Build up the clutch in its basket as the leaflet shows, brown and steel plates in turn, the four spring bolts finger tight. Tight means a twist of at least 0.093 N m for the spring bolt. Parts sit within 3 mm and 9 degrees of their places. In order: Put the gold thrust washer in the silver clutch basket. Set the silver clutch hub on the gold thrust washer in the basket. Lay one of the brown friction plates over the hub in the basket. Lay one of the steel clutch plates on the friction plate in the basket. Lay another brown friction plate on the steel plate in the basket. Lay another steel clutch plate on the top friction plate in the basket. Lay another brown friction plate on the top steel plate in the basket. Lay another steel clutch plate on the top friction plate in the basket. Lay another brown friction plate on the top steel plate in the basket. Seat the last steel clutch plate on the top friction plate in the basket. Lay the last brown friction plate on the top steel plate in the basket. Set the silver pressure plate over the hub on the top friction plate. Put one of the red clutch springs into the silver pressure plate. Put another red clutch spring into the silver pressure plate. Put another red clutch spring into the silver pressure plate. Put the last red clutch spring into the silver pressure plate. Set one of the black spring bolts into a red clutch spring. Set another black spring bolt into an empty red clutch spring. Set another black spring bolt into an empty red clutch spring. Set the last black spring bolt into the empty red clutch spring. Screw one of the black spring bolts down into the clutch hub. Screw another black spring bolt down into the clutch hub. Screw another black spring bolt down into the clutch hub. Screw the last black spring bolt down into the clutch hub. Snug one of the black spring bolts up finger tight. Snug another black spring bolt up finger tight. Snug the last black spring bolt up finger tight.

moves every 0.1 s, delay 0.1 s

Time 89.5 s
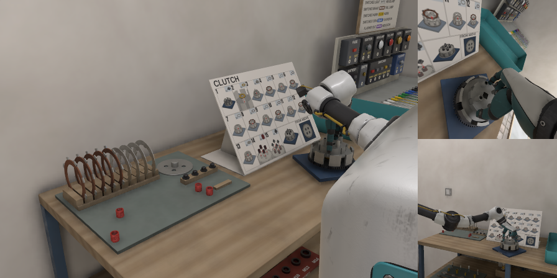C522 R598614508499600500551500586047t514503625i514586625m506545563r490543556l478542551e592574405

R500498497
R500499497
hold
R500500498
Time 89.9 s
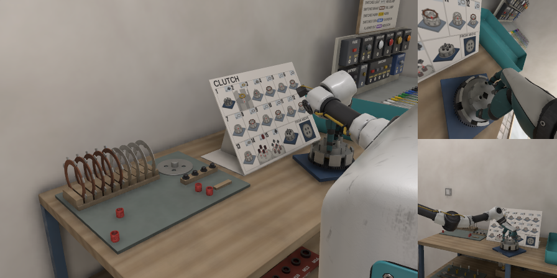C522 R598614508499600500551500586047t514503625i514585625m506545563r490543556l478542551e592574405

R501499498
R503498498
R501498498
hold
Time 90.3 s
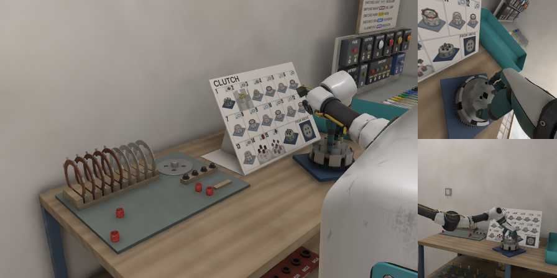C522 R598614508499600500551500586047t514503625i514585625m506545563r490543556l478542551e592574405

R499499498
hold
R500500498
hold
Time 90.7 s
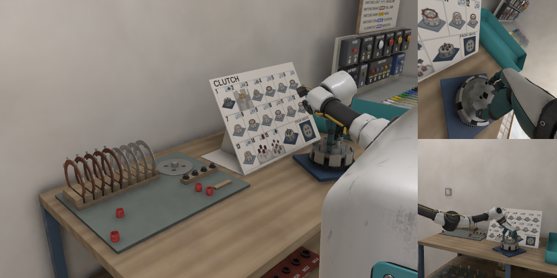C522 R598614508499600501551500586047t514503625i514585625m506545563r490543556l478542551e592574405

R502498498
R501498497
hold
R501499497
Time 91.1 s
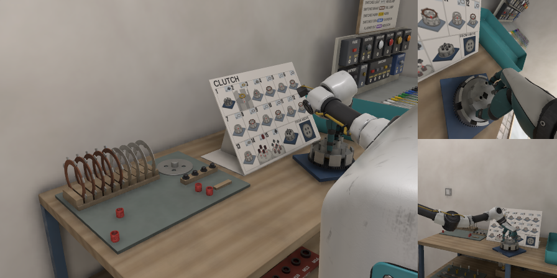C522 R598614508499600501551500586047t514503625i514585625m506545563r490543556l478542551e593574405

hold
R500499497
R501498498
R502497497
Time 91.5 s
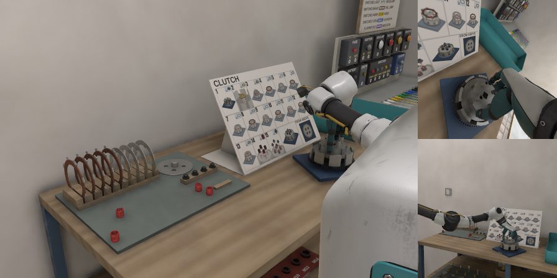C522 R598614508499600501551500586047t515503625i514586625m506545563r490543556l478542551e593574404

R503497496
hold
R502496496
hold
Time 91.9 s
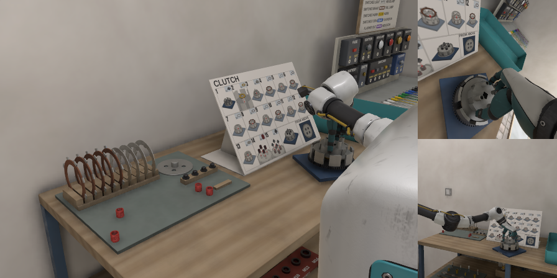C522 R598614508499600501551500586047t515503625i514585625m506545563r490543556l478542551e595574404

R501495496
R501494495
R501496495
R501499496
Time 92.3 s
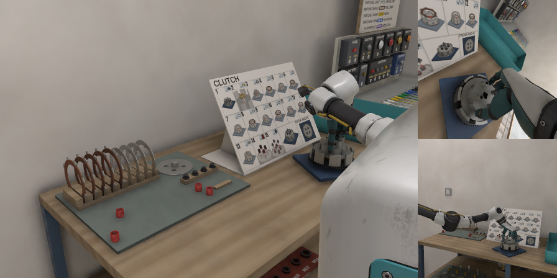C522 R598614507499600501551500586047t516503625i514586625m506545563r490543556l478542551e596573404

hold
R500500497
hold
R500501497
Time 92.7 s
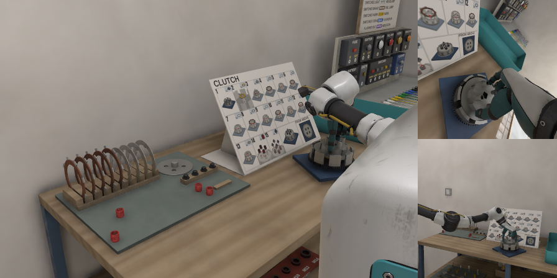C522 R599614507499600501551500586047t516503625i514586625m506545563r490543556l478542551e596574404

hold
R499500497t500542493
R498499497
R497498496
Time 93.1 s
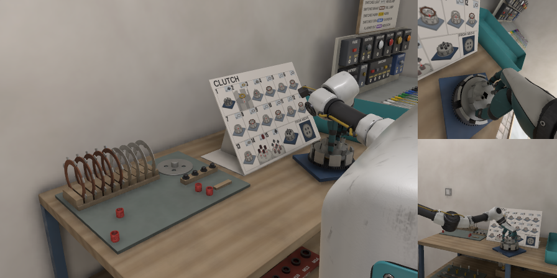C522 R599614507499600501551500586047t516503625i514586625m506545563r490543556l478542551e596574404

hold
R497497495
R498497497
R499498497
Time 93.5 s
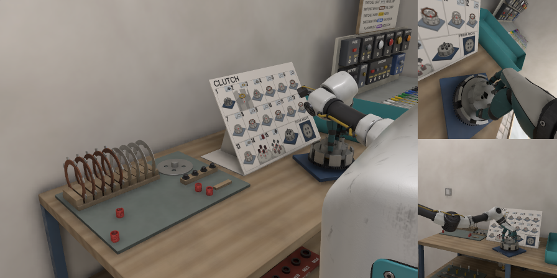C522 R598614507499600501551499586047t514504625i514587625m506545563r490543556l478542551e596574404

R500499497
hold
R500500497
R499499497
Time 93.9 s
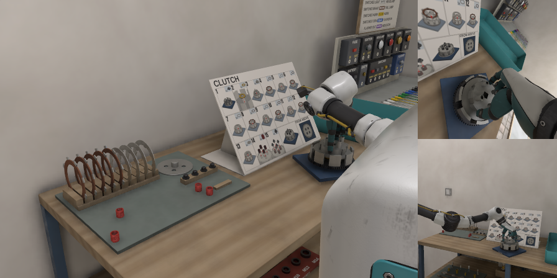C522 R598614507499600501551500586047t513504625i514587625m506545563r490543556l478542551e595574404

R498498496
hold
R500499497
R500499498
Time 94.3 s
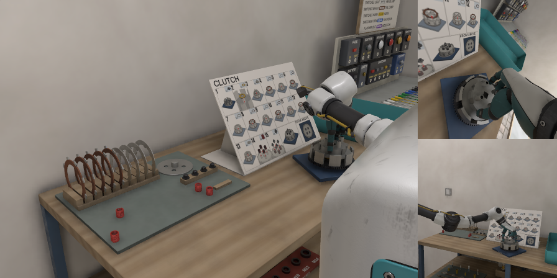C522 R598614507499600501551499586047t513505625i514587625m506545563r490543556l478542551e595574404

hold
R500500497
R500500497t504541493
R499498497
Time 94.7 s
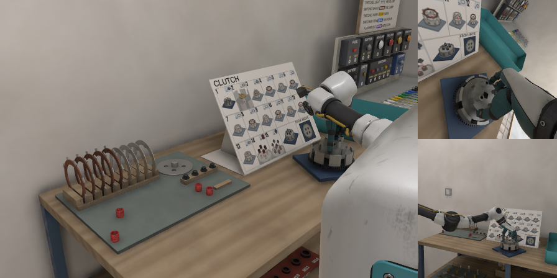C522 R598614508499600501551500586047t513504625i514587625m506545563r490543556l478542551e594574404

hold
hold
R500498498
R500499498
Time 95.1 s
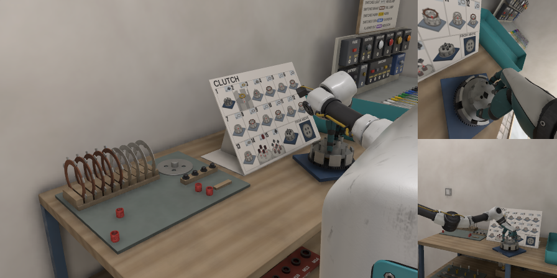C522 R598614508499600501551500586047t513504625i514587625m506545563r490543556l478542551e594574404

hold
hold
R498497498
hold
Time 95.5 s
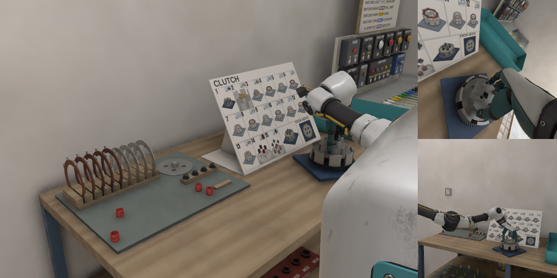C522 R598614508499600501551500586047t513504625i514586625m506545563r490543556l478542551e593574404

R498497499
R499496499
hold
R500495499
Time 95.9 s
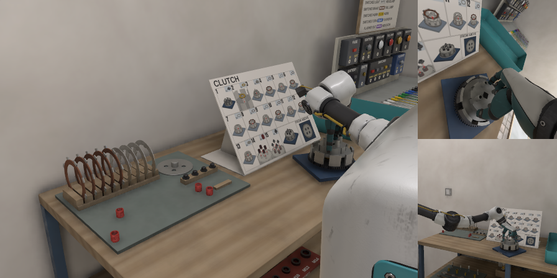C522 R597614508499600500551500586047t513504625i514586625m506545563r490543556l478542551e592574405

R501495499
R501496499
R501498498
hold
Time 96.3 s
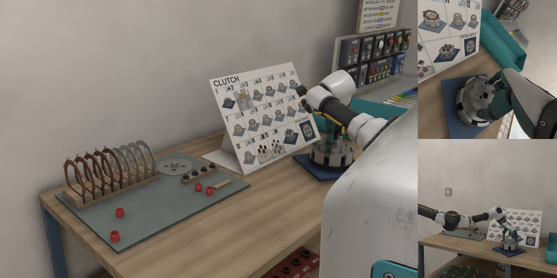C522 R597614508499600500551500586047t513504625i514586625m506545563r490543556l478542551e591574405

R501499498
R500500498
R500500497
Rt505541493i505459491
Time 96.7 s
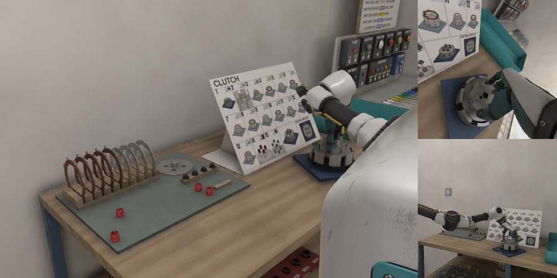C522 R597614508499600501551500586047t513504624i514586625m506545563r490543556l478542551e591574405

hold
R501499499
R502498500
hold
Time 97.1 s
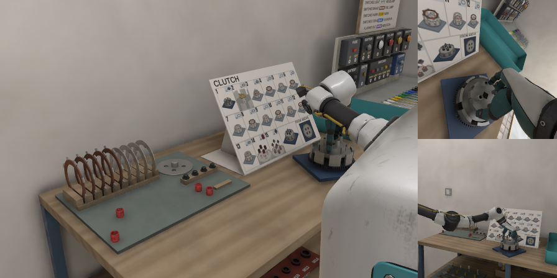C522 R598614508499600500551500586047t515503624i513585625m506545563r490543556l478542551e592574405

R502497498
R501496498
hold
R500498498
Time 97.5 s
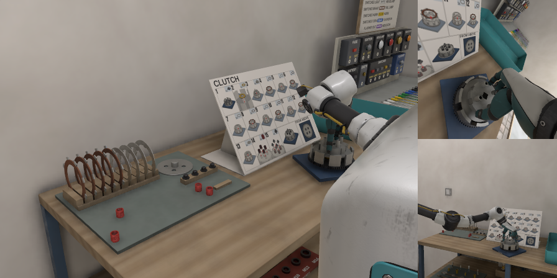C522 R598614508499600500551500586048t515502624i513585625m506545563r490543556l478542551e591574405

hold
R500499498
R501499498t502543493
R502498498
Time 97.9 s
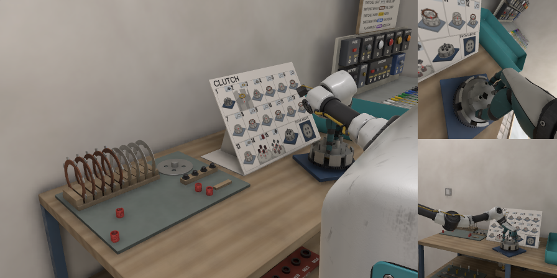C522 R598614508499600500551500586048t515502624i513585625m506545563r490543556l478542551e592574405

R501497497
hold
R500498498
hold
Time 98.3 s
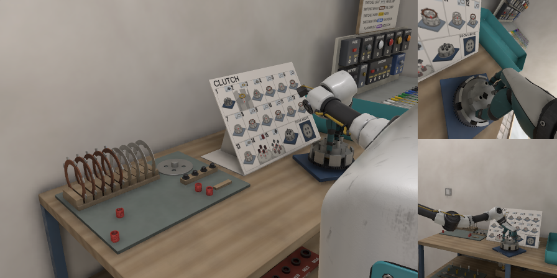C522 R598614508499600500551500586048t515502624i513585625m506545563r490543556l478542551e592574405

R500499497
R501499497
R503498497
R501497497t501543493
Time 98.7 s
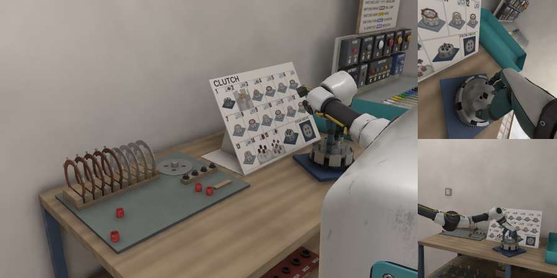C522 R598614508499600501551500586048t515503624i513585625m506545563r490543556l478542551e593574405

R500498497
R500499498
hold
R500500497
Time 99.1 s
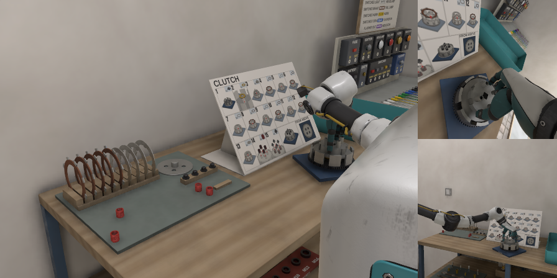C522 R598614508499600501551500586048t514503624i513585625m506545563r490543556l478542551e593574405

hold
hold
hold
R500494498
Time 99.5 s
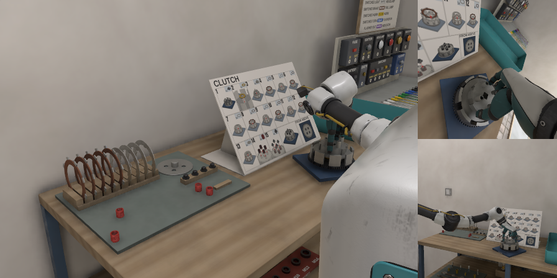C522 R598614508499600501551500586047t514503624i513585625m506545563r490543556l478542551e593574405

R500488498
R500485498500495500500
R500486497501489500500
R501491496501480500500
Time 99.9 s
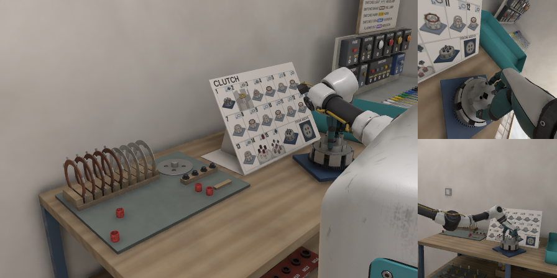C522 R598612508499600500549500587047t514503624i513585625m506545563r490543556l478542551e594573405

R501494496500473500500
R501495497500468500500
R500495498500467501500
R500495498500471501500
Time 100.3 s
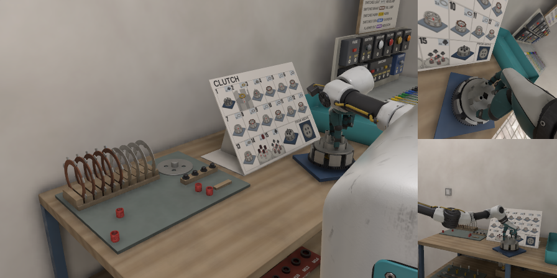C522 R598611508499600500511500599047t513503624i513585625m506545563r490543556l478542551e605566402

R499495498501476501500
R499497497501482501500
R500497496500487500500
R500497495500493500500
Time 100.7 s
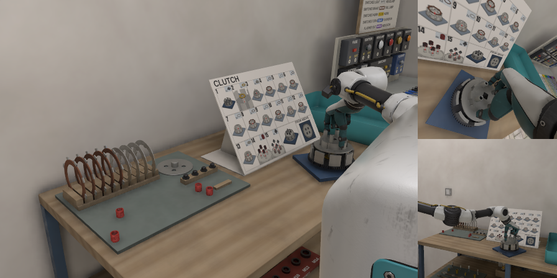C522 R598610509498600500480500598047t513503624i513585625m506545563r490543556l478542551e605563403

hold
hold
hold
hold
hold
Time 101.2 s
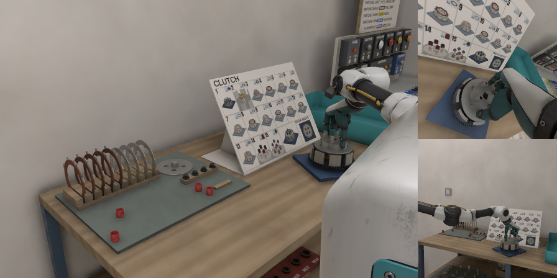C522 R598610508498600500476500597047t513503624i513585625m506545563r490543556l478542551e604563404

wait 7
R499497495
R499499495
R499501495
R499503495
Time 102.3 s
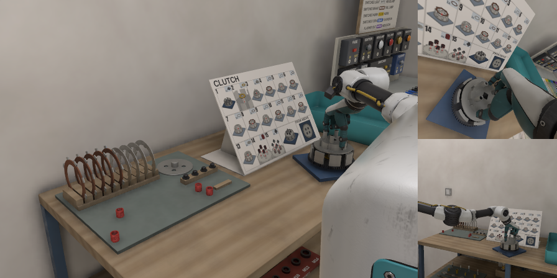C522 R598611508498600500476500597047t513503624i513585625m506545563r490543556l478542551e605563404

R498503495
R499502496501500500500
R500502496
R500502496
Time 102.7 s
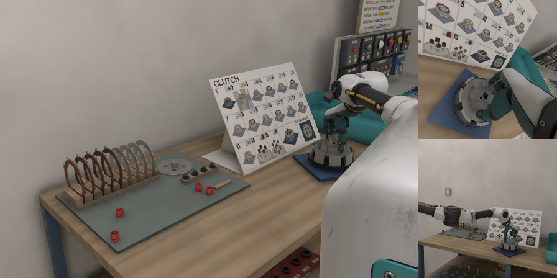C522 R597613508498600500476499597047t513503624i513585625m506545563r490543556l478542551e605564403

R500502496
R500502496
R500503496
R500503495
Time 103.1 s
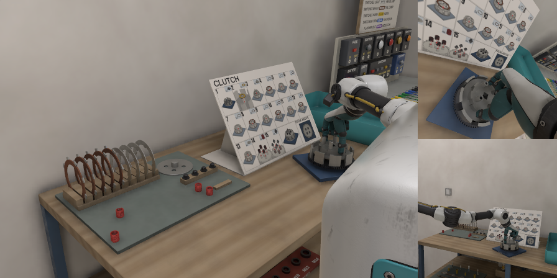C522 R597615508498600500476499597047t513503624i513585625m506545563r490543556l478542551e604565403

R500502496
R500502496
R500502496
R500502496
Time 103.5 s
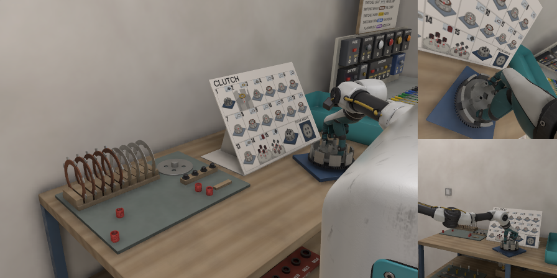C522 R597618508498600500476499597047t513503624i513585625m506545563r490543556l478542551e604566403

R500500496
R500499496
hold
hold
